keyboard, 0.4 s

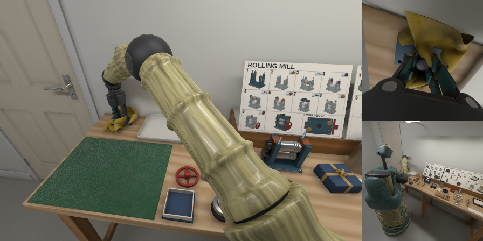R -337 534 789, 0 100 0, 99 0 -12, 28. Base. Head -26 35. Camera 568, 0 58 81, 100 0 0

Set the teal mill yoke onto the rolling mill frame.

> a1 r23 s5 x14
